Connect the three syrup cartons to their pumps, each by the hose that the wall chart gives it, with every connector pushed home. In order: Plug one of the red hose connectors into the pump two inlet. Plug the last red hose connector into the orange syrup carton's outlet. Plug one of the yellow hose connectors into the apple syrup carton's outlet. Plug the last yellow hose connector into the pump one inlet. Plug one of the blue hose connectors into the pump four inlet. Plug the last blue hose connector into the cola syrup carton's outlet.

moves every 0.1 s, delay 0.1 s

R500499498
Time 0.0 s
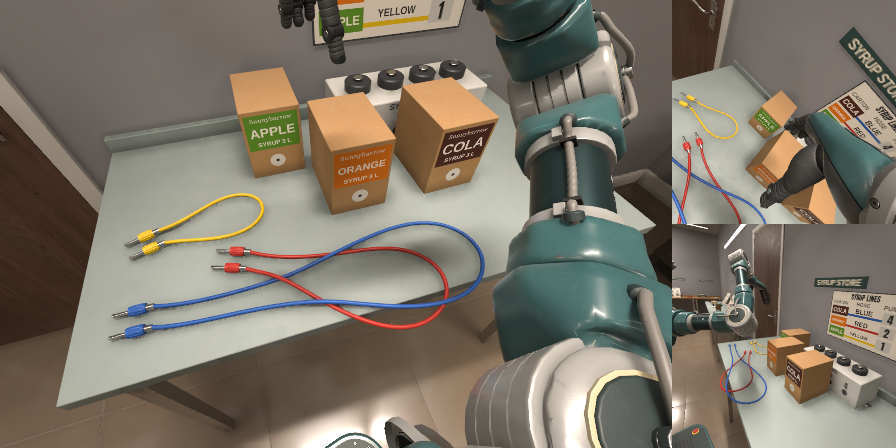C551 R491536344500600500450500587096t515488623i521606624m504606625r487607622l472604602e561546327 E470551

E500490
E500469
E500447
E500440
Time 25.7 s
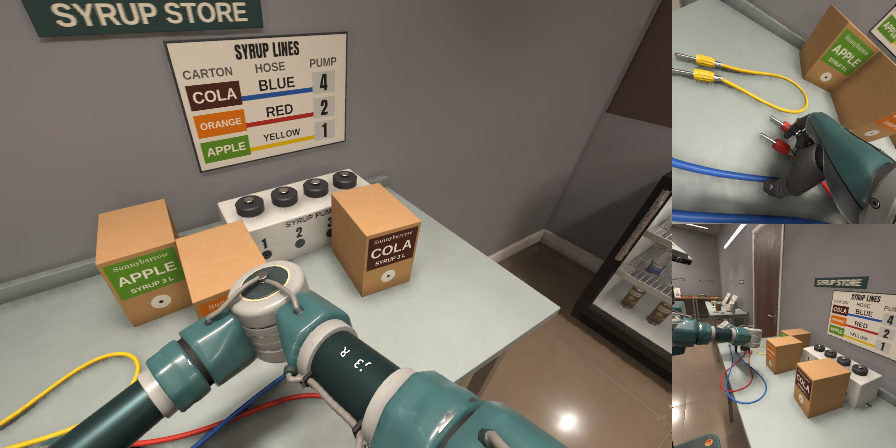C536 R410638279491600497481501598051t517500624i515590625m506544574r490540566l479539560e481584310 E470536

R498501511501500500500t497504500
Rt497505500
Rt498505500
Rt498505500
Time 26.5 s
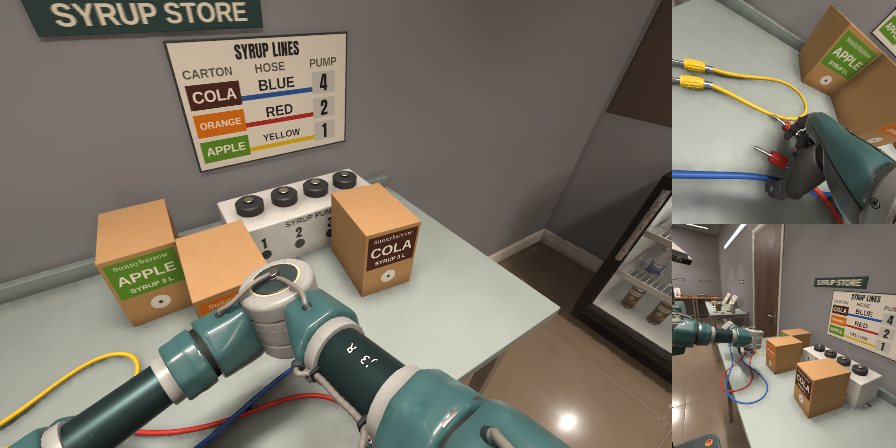C536 R409638283491600498481500598040t515507621i515582617m506544574r490540566l479539560e482583311 E470536

R501499495t501509488i501490494
R501501495t501510495i501495499
R501503495t500507498i501495498m500500499r500500499l500500499
R501506497t500502499i500498500m500500501r500500501l501500500
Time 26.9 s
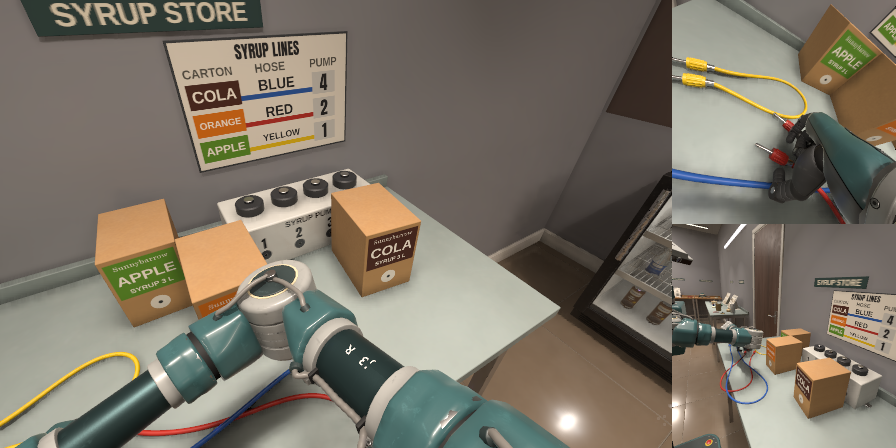C536 R409638281491600498481500598022t517520607i517572608m506544574r490540566l479539560e482584310 E470536

R501507498t500501500r500500501
R500508499i500499501m500500501r500500501l500500501
R500507499t501502500
R500505499t500507498i501492498m500500498r500500498l500500499
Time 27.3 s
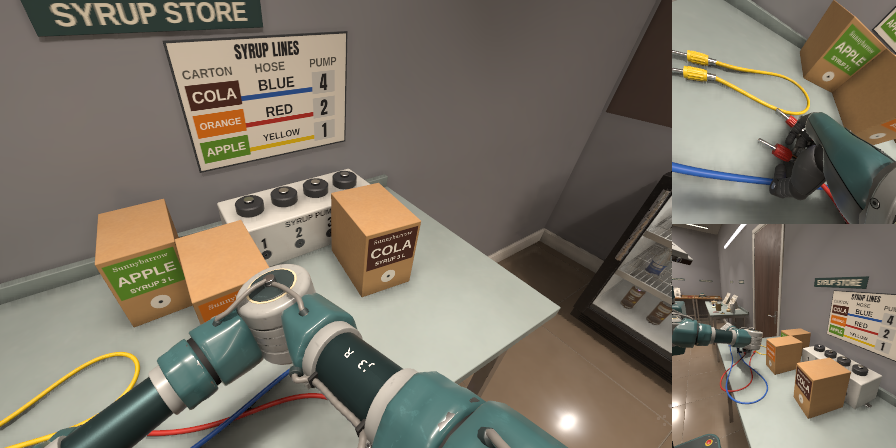C536 R409641281491600498481500598019t517523607i517570608m506544575r490540567l479539560e482585310 E470536

R501503499t501514495i502486494m500500497r500500497l501500497
Rt501501500i500501500m500500501r499500500l501500500
R500503500i499506502m500500501r500500501l500500501
Rt500493503i498510504m500500502
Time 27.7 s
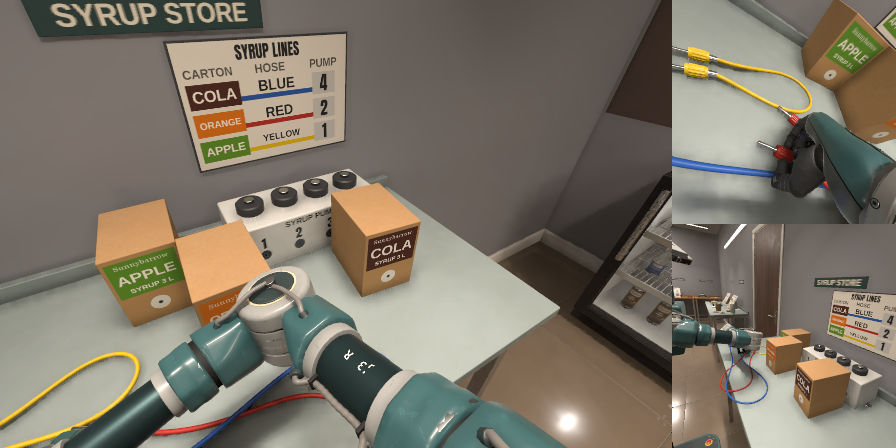C536 R409642281491600498481500598009t517529604i518563605m506543573r490540565l479539559e482586310 E470536

Rt500494502i499504501
R501502498t500499502i500497500
Rt501502501i501495500
Rt500502501
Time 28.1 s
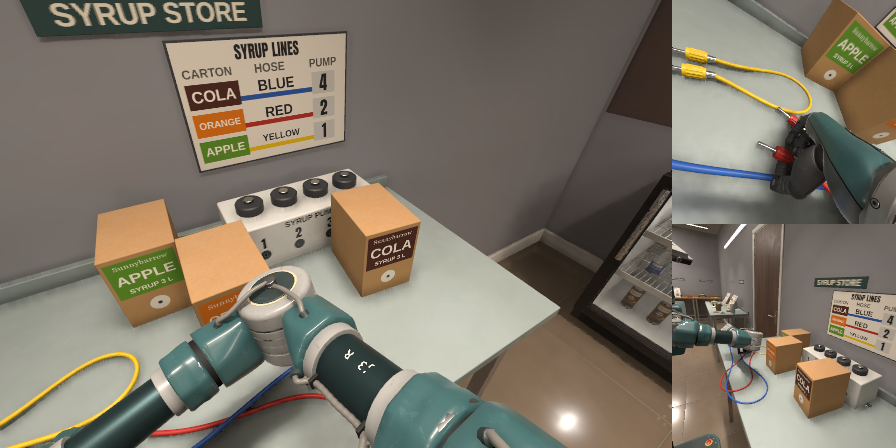C536 R409642281491600498481501598014t517527606i517568608m506543574r490540566l479539560e482585310 E470536

Rt500503501i501495500
Ri500495500
Ri500495500
Rt500503500i500495500
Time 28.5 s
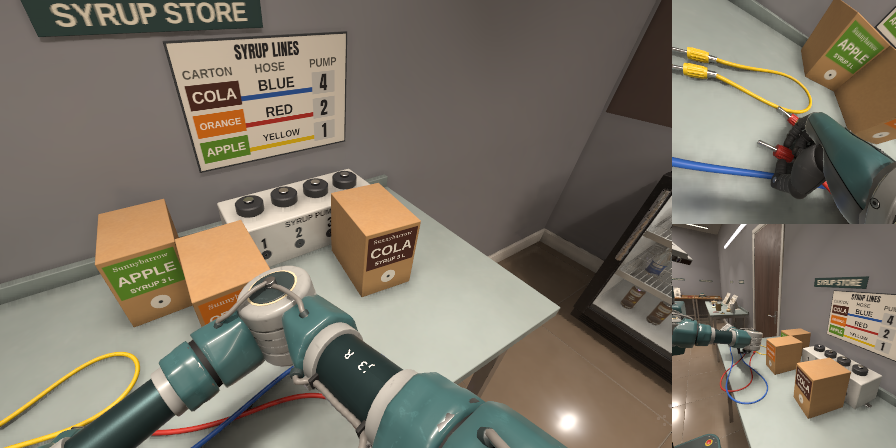C536 R409642281491600498481501598008t517529607i518562608m506543574r490540566l479539560e482585310 E470536

Rt500503500i501495500
Rt500502500i500499500
Rt501509496i502491495m500500498r500500499l500500499
Rt502519490i503483489m500500497r500500497l501500497
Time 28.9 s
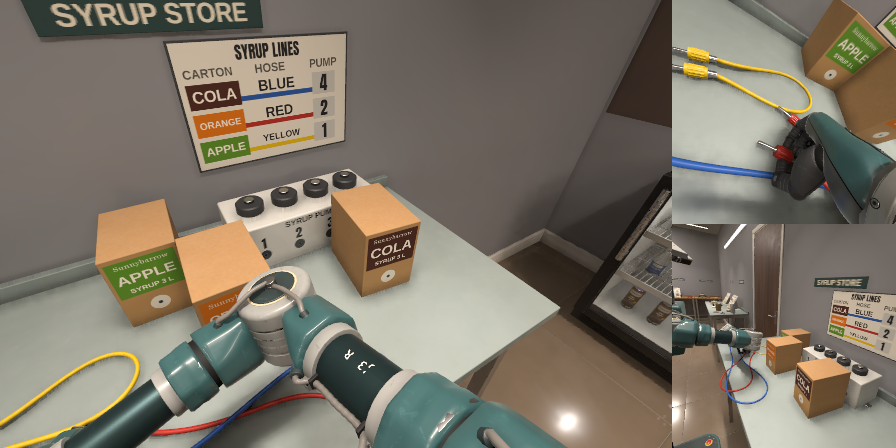C536 R409642281491600498481501598006t517530607i518560609m506543574r490540566l479539560e482586310 E470536

Rt503524485i505478484m500500497
Rt503524486i504479485m500500497r500500497
Rt503523487m500500497r500500497l501501497
Rm500500497
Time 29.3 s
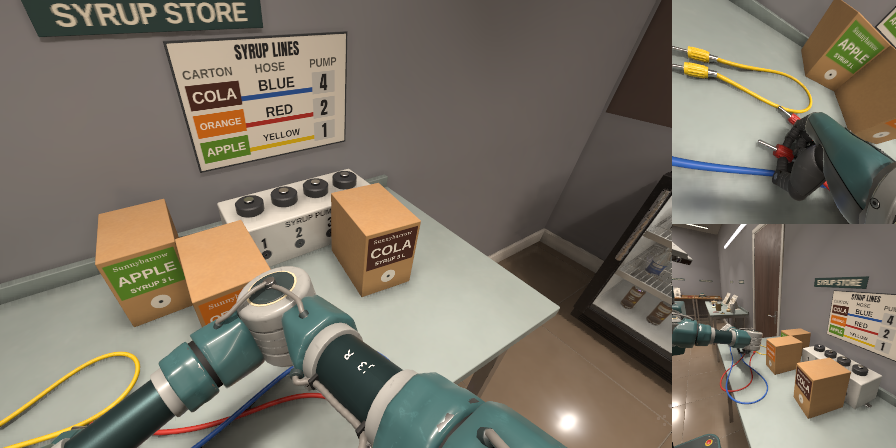C536 R409642281491600498481500598003t518533605i519559608m506543571r490540563l479539557e482586310 E470536

Ri505478485m500500497r500500497
Rm500500497r500500497l500500498
R500501500
R501496497i505477484m500500497r500501497l500500498
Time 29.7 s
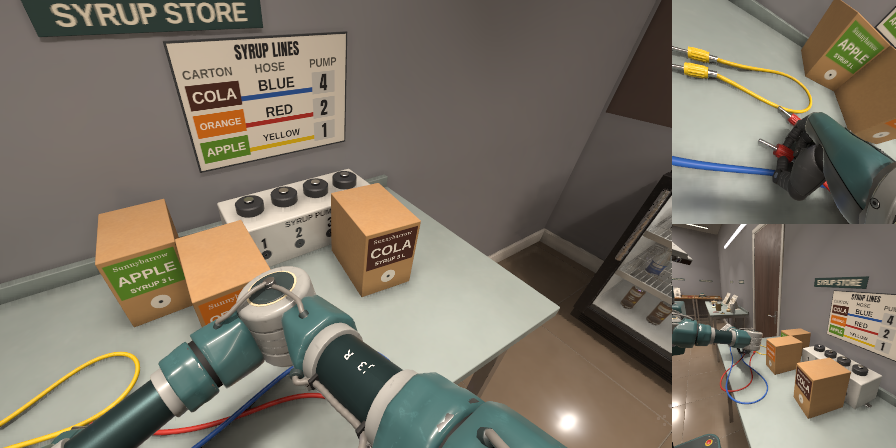C536 R409642281491600498481500598003t518533606i518559608m506544567r491540559l479540554e482586310 E470536

R502492494
R503492488
R503495483t503523486m500501498r499501499l500501499
R504498481
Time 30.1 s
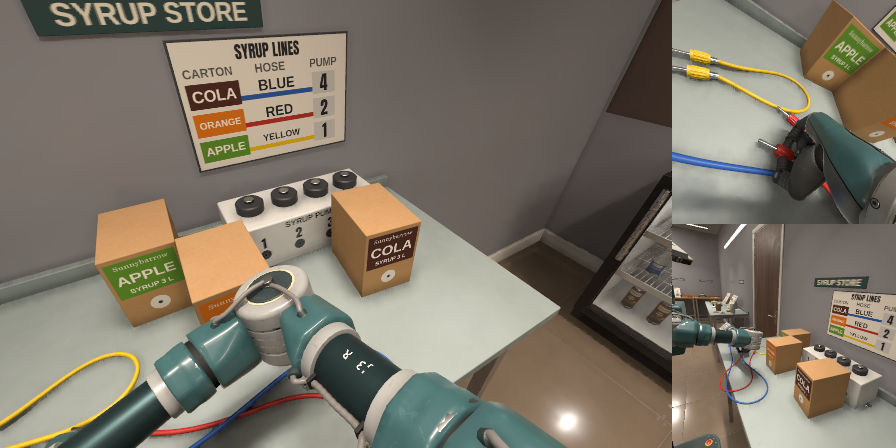C536 R410640278491600498481500598003t518533606i518559608m506544564r491541557l479540552e480585308 E470536

R504500482
R504503485r500502499l500501499
R503506489
R502505494
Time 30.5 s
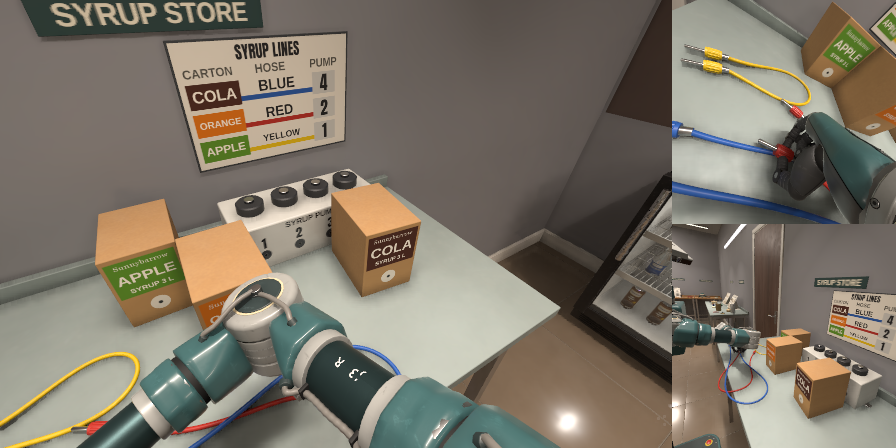C536 R412641271491600498481500598003t518534606i518559608m506545563r490542556l478541551e478586306 E470536

hold
hold
Rm500501500
R500501499t502517492i504483489m500500502r500499502l500499501
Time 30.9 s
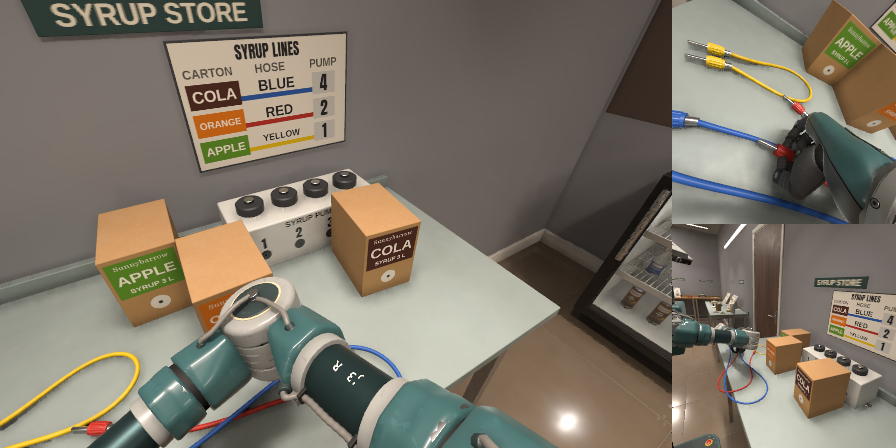C536 R412641270491600498481500598003t518534606i519559608m506545563r490543556l478542551e478587306 E470536

Rt500503497i500497496m500499506r500497504l501498505
Rt499494501i499508499m500499510r500498508
Rt499492500i499510500m500499509r500499505l501499507
Rt499490500i499510500m500500503r500500503
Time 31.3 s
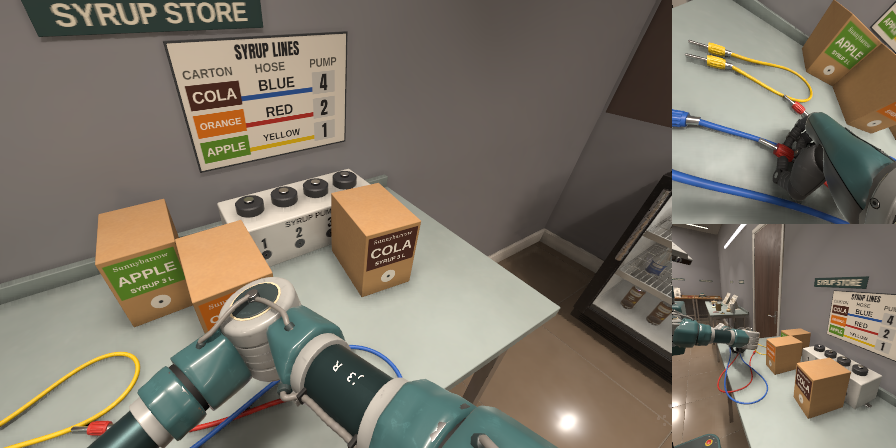C536 R412641270491600498481500598007t517531606i518563607m506544570r490540561l479539555e478587306 E470536

Rt500494501i499509501m500500502r500500502
Rt500498501i499507501r500500502l500500502
Rm500500502r500500502
Rt500501500r500500502
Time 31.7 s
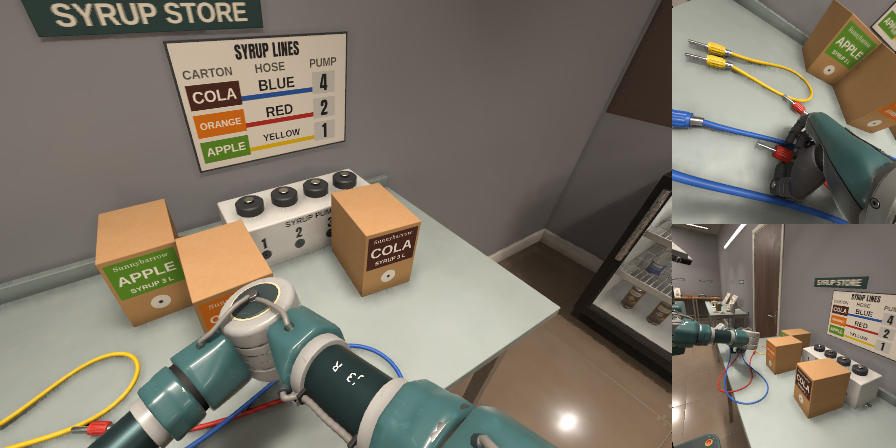C536 R412641270491600498481500598019t517524607i517572607m506543574r490540564l479539559e478587306 E470536

hold
R500496499i499501501
R500491499
R500484499i500498501e499495501
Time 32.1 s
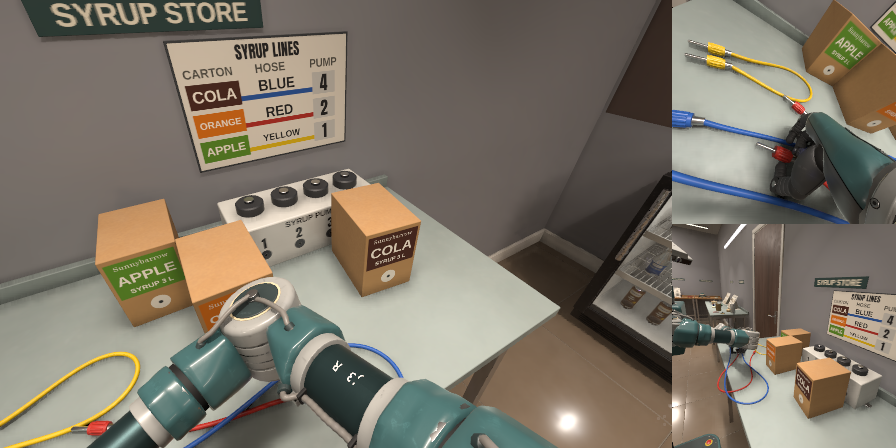C536 R412640270491600498481500598019t517524607i516573608m506544574r490540566l479539560e477586306 E470536

R501479499i500497500e500495502
R501477499
R501478499i500498500
R500486498i500499500
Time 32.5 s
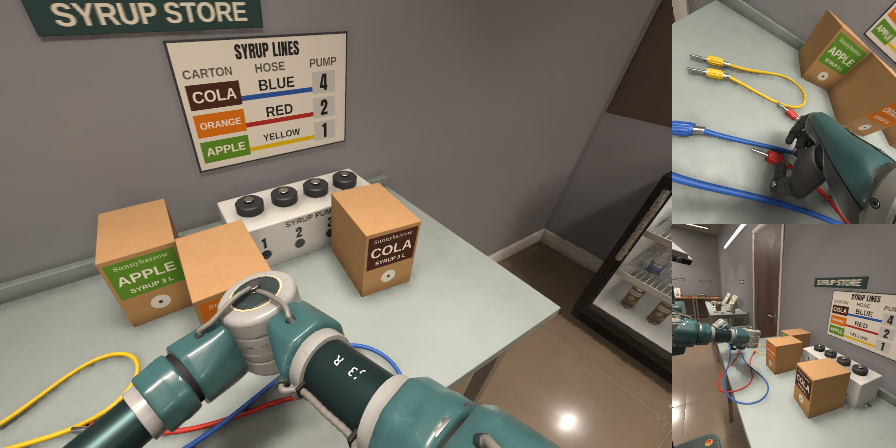C536 R412632270491600498481500598017t517524607i517571608m506544574r490540566l479539560e477582307 E470536

R500494498
R500499499
hold
Rt500497500i500502500
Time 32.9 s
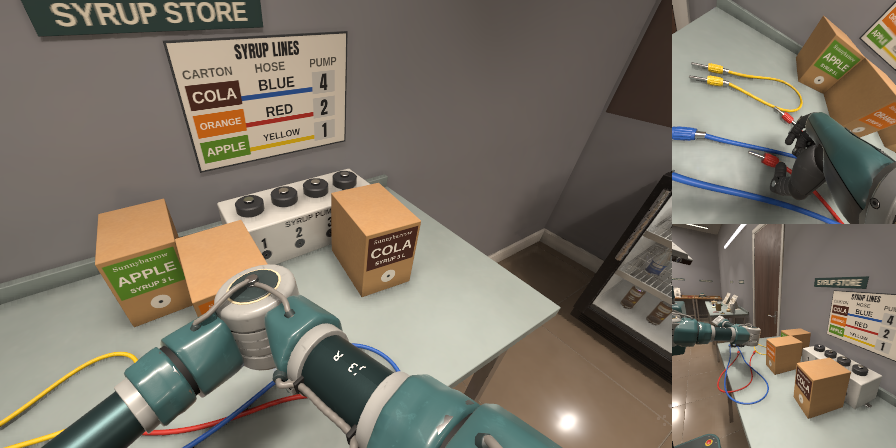C536 R412629270491600498481500598017t517525607i517570608m506544574r490540566l479539560e477582307 E470536

R503502495500497500500t499492500i499508499
R505504490500494500500t498487506i498513506
R506505488500493500500t498485513i498516515
R505507488500493500500t499486516i499513516
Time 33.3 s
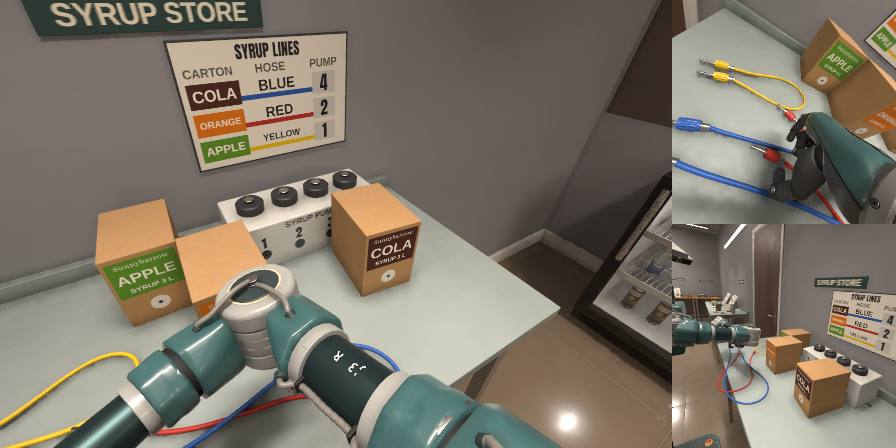C536 R413631267492600498474500597035t515513613i515583615m506544574r490540566l479539560e477582307 E470536

R504510491500495500500t501491511
R503512493500497500500t502497505
R501513497
R500513501500499500500t499499501
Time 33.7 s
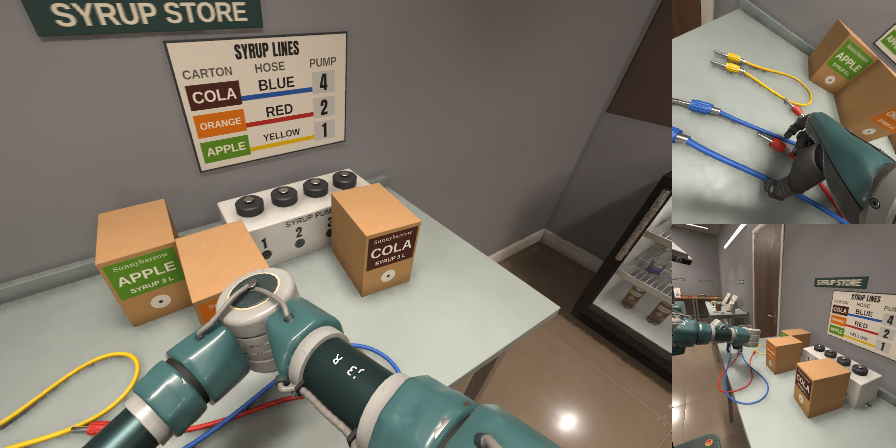C536 R414635264492600497469500595047t517505624i515590625m506544574r490540566l479539560e477584306 E470536

R498509508
R496504515
R495504518i500504501e508500507
R494504518i500507501e508500507
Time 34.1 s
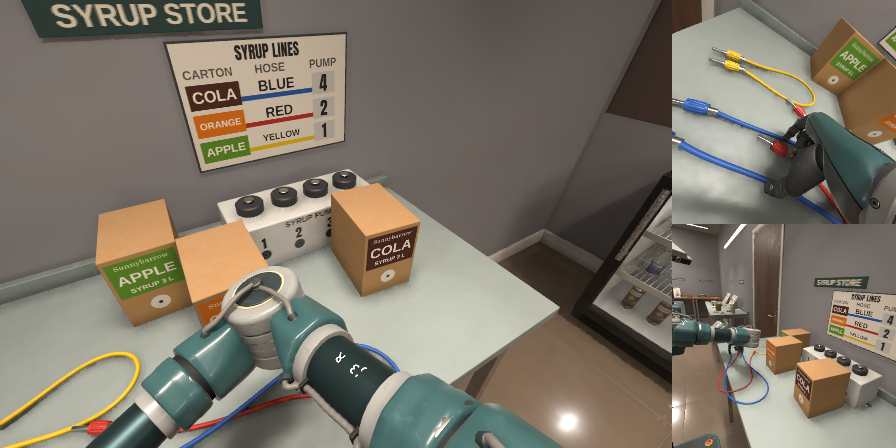C536 R412637270491600498468500595046t515502625i515584625m506544574r490540566l479539560e479583309 E470536

R496504512t500502500i500509501e506501505
Ri500513500
Rt500501500i500515499
Ri500517498
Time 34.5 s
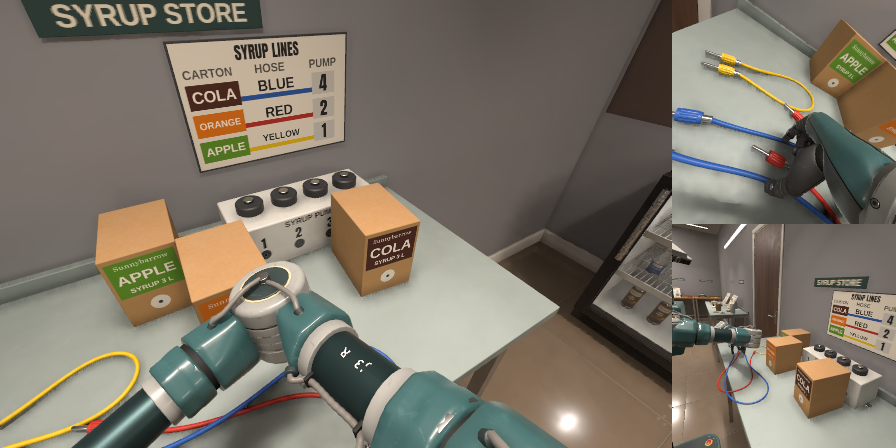C536 R411637272491600498468499595044t515503625i515582626m506544574r490540566l479539560e480583310 E470536

Ri500512496
Rt500504495i499499489
R501504500t501510487i501489482
R502502498t501513483i501487485
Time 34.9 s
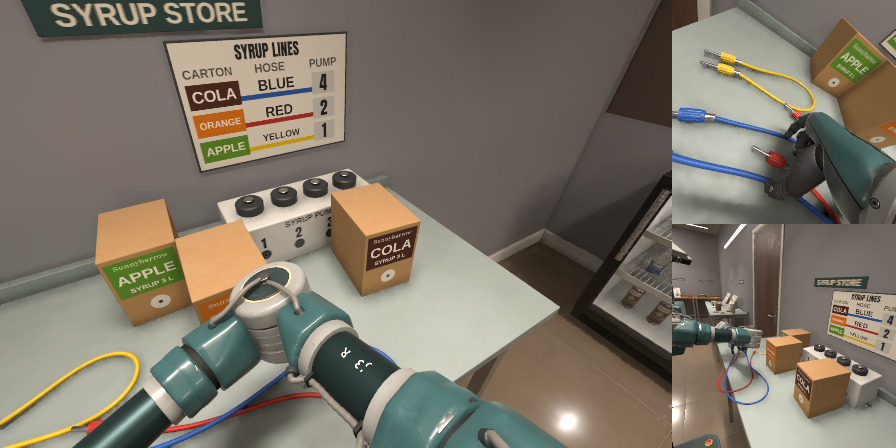C536 R412638272492600497469500595041t516508620i515583616m506544574r490540566l479539560e480583309 E470536

R502499496t501510486i502489492
R502500495t501511493i501491499
R501503495t500509498i500495500
R501505496t500505500i500496500e501507498
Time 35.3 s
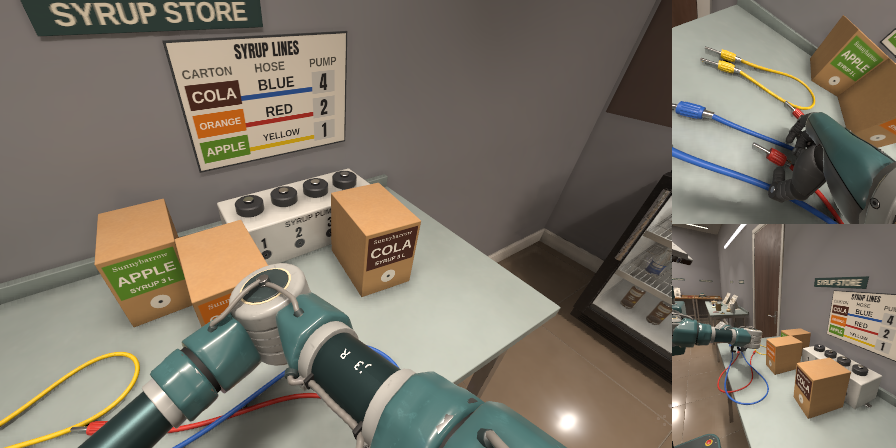C536 R412638271492600497469500595021t517521607i517571608m506544574r490540566l479539560e480584309 E470536

R501507498t500501500e502511497
R501508499e504513498
R501508499t500500499e504515497
R500506499t500505498i501494498m500500499r500500499l500500499
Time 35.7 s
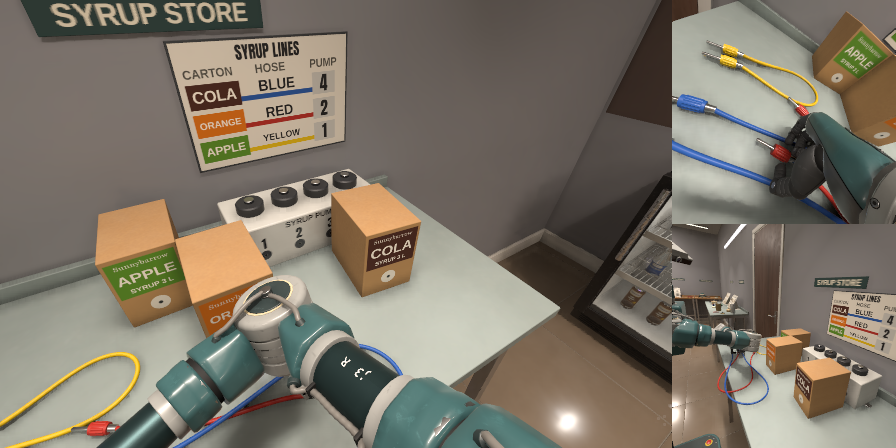C536 R412642270492600497469500595018t517523607i517569608m506544574r490540566l479539560e481589308 E470536

R500506499t500501500i500501500m499500500r499500500
Ri500501501m499500500
R501505497t500499501m500500501r500500501
hold
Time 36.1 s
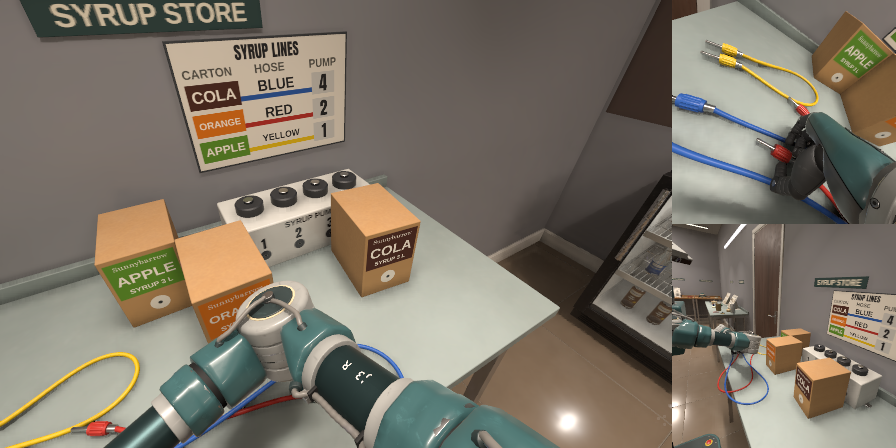C536 R412642271491600498469499595016t517525606i517569606m506543574r490540566l478539559e481590308 E470536

Rt500499500i499501502
Rt500501500l500500501
Rt501505500i500497502
hold
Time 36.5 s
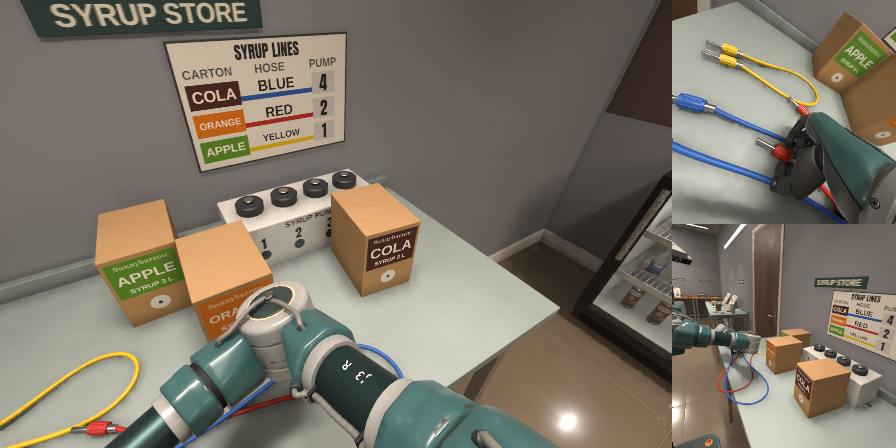C536 R412642271491600498469499595016t517525607i517569606m506543575r490540566l478539560e481590308 E470536

Ri500499502
Ri500502501
hold
Rt500499499i500499500
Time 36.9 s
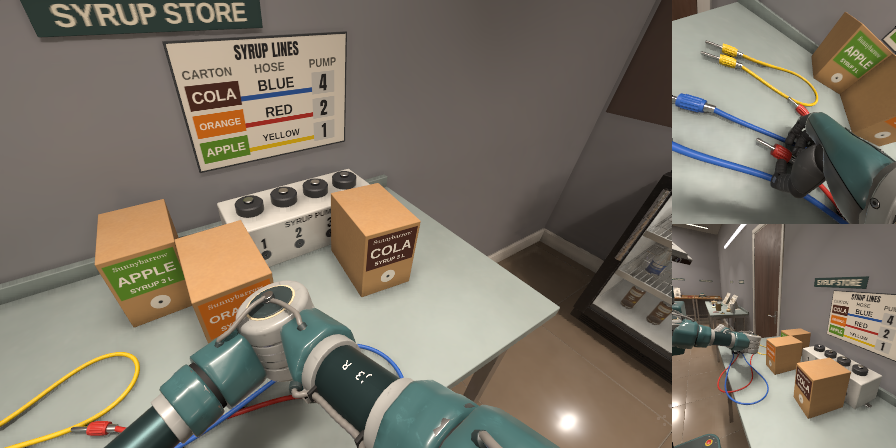C536 R412642271491600498469499595012t518529607i517569606m506543575r490540566l478539560e481590308 E470536

Rt500508496i501489497m500500497r500500498l501500498
Rt501516492i503482493r500500497
Rt502521490i504479491m500500497l501500497
Rt502518491i503483493m500500497r500500497l501500497
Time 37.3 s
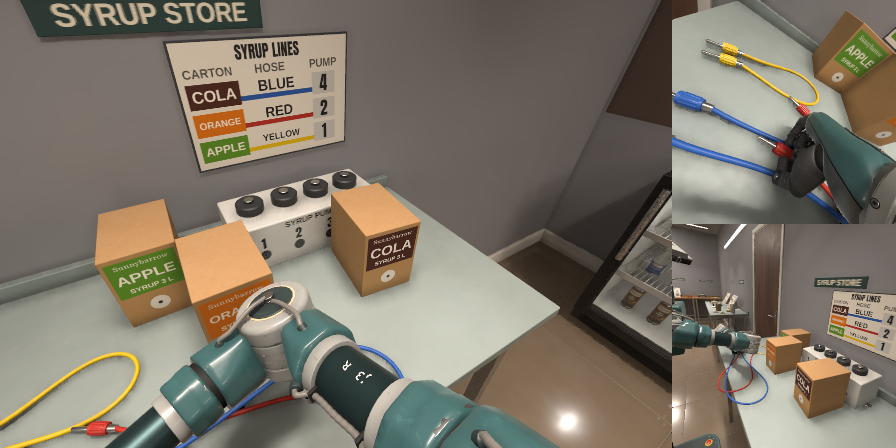C536 R412642271491600497469500595005t518533604i518563604m506543572r490540564l479539558e481590308 E470536

Rm500500497r500500497
Rt503519490i503483492m500500497r500500497l500500498
Rt502520488i502482491m500500497r500500497l500500498
Ri502481491m500500497l500500498
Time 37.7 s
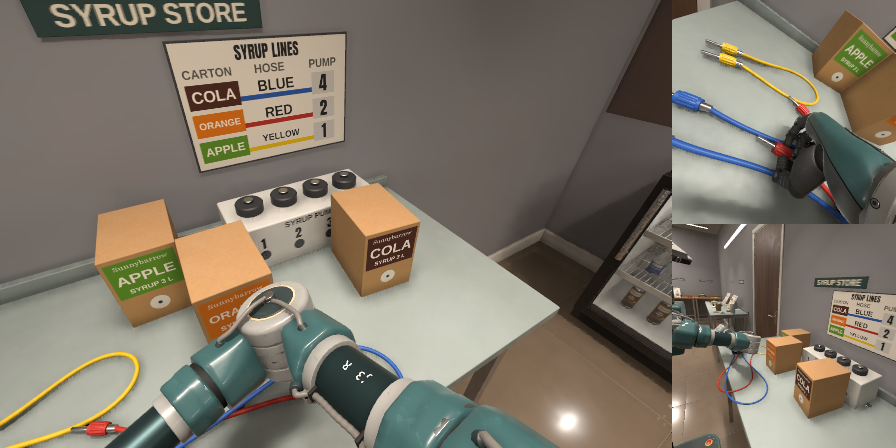C536 R412642271491600497469500595003t518534606i519562605m506544568r490540561l479539555e481590308 E470536

Rt502521487m500500497r500501497l500501498
hold
Rt502521486i503480489m500500497r500501498l500501498
hold
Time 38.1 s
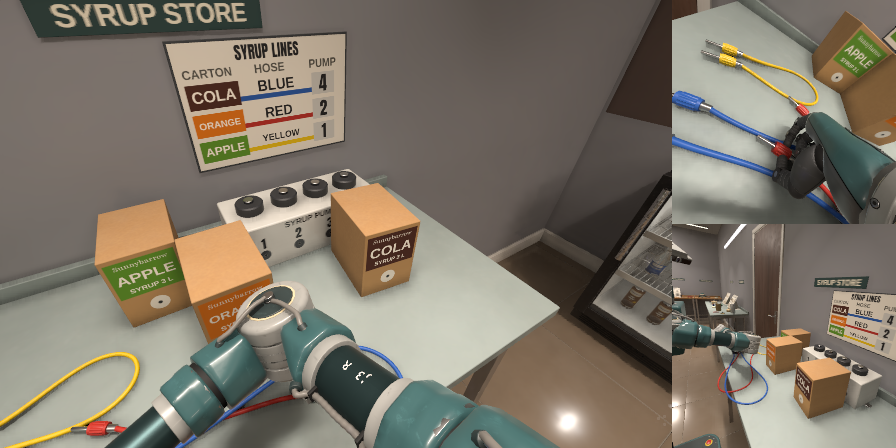C536 R412642271491600498469499595003t519535606i519562606m506544565r490541558l479540553e481590308 E470536

Ri503480489m500501498r499501498l500501498
hold
hold
R501492499499501499500r500502499
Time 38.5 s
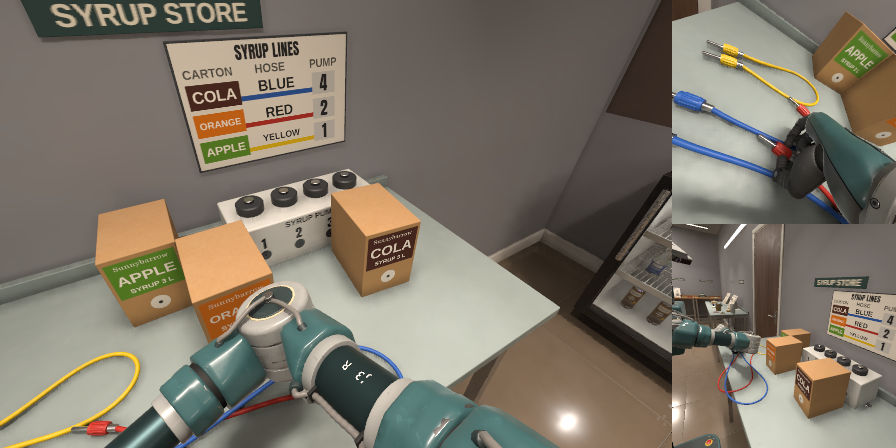C536 R412642271491600498469499595004t519534606i518562606m506544563r490542556l478541551e481590308 E470536

R501478499499503499500
R500460499499504499500e493476504
R500448499499504499500e489456505
R501443500499505500500e490441506
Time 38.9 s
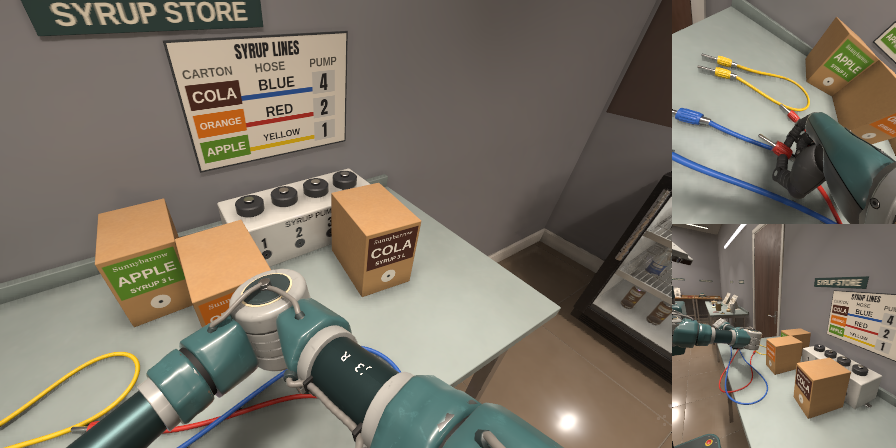C536 R412627271492600496473501596002t519536605i518562607m506544563r490543556l478541551e479580309 E470536

R502443500499505500500e494433505
R503445501498505499500
R504446503498506499500e504433499
R511450511498508499500e515426501
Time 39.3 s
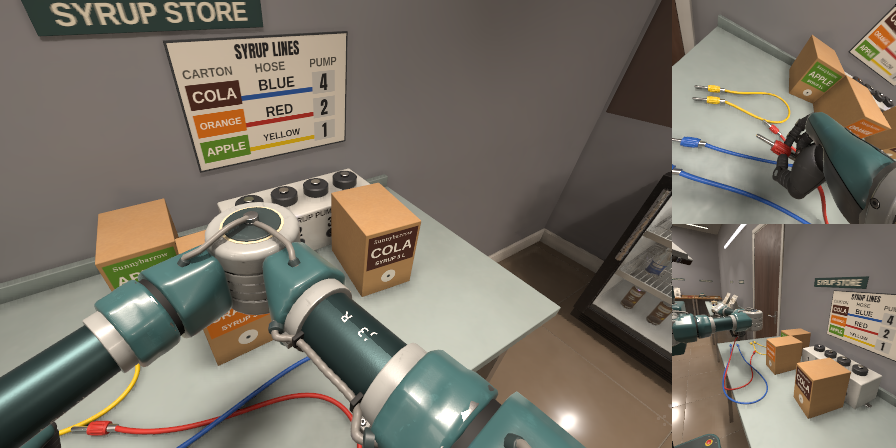C536 R414604271492600495481504598002t519536605i518562607m506545563r490543556l478541551e478554310 E470536

R519454520498510499500e526431503
R528467528497511499500e537446508
R534479535497512500500e545452509
R538490537497512500500e548467513
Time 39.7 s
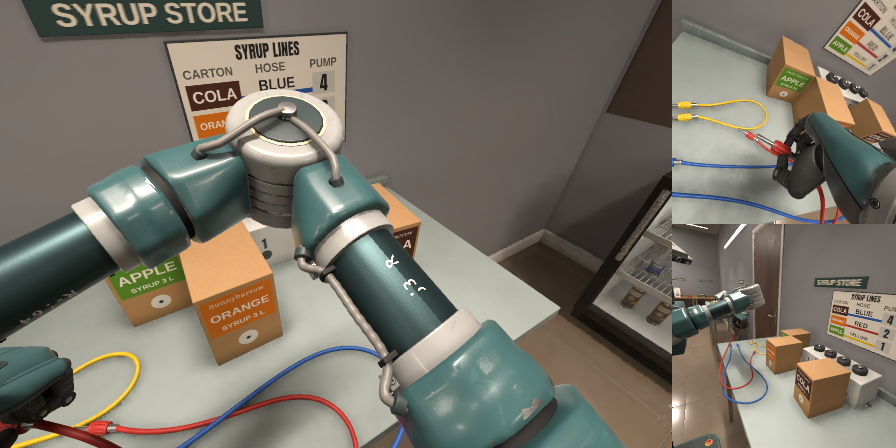C536 R424590283491599493497507600002t519536605i518562607m506545563r490543556l478541551e492528313 E470536

R540496537497512499500e547486517
R541500538497512499500
R540500540497511500500
R540500539497511500500
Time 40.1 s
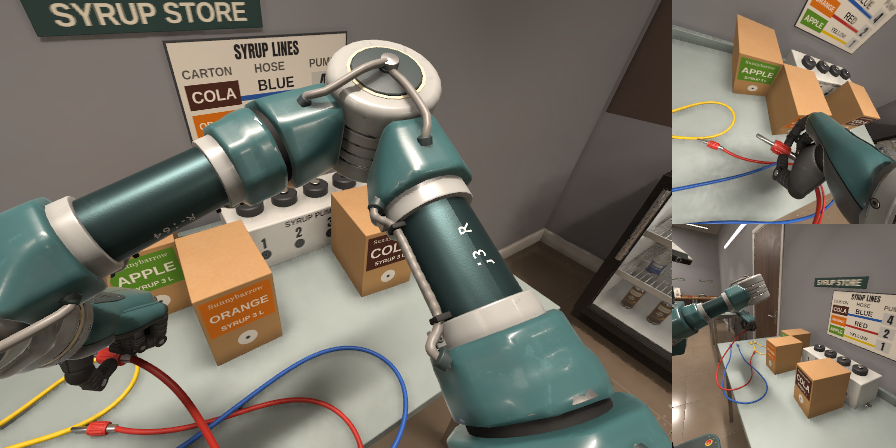C536 R441589299489599489514512598002t519536605i518562607m506545563r490543556l478541551e513525320 E470536

R540500538497512500500
R540499536497512500500
R541498535498512500500
R541499535498511500500e550508502
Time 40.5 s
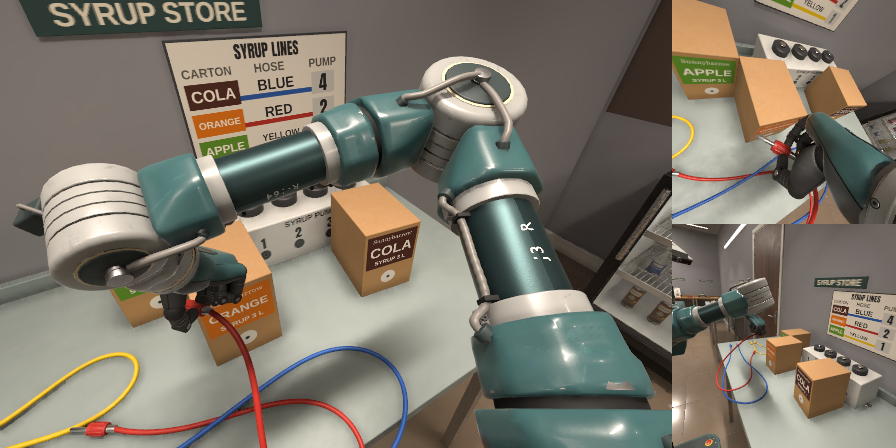C536 R458589315487598487530517594002t519536605i518562607m506545563r490543556l478541551e534530325 E470536

R541499536498511500500e549509499
R541500536498512500500e547511497
R541502535498512501500e545514495
R542502534497512501500e544514492
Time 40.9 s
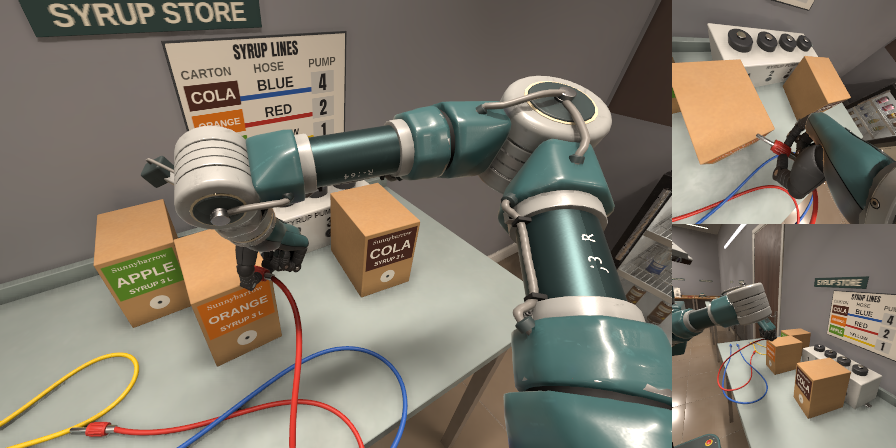C536 R475589331483597486546521587002t519536605i518562607m506545563r490543556l478541551e554534323 E470536

R543501534497512501500
R540500537498513501500
R532500541498513501500
R515500545498514502500
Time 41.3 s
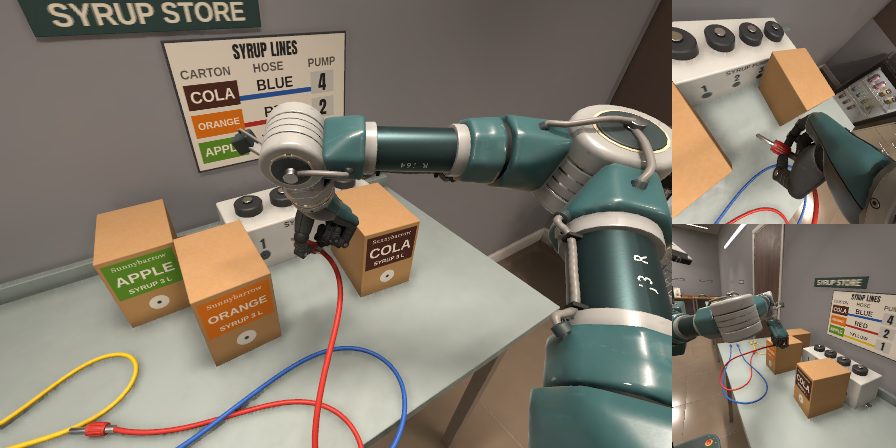C536 R492589347478596485560526576002t519536605i518562607m506545563r490543556l478541551e568540320 E470536

R498502547498514502500
R484510544498514502500
R477522537499513502500e468503513
R480537525499511502500
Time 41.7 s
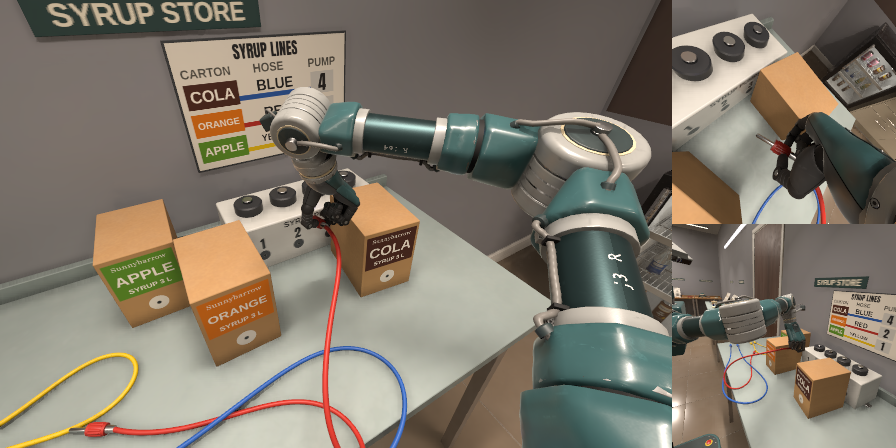C536 R488594366472595486573531561002t519536605i518562607m506545563r490543556l478541551e559541324 E470536

R487549513500510502500
R494555504500509502500
R498554499500507502500
R499553498500506502500
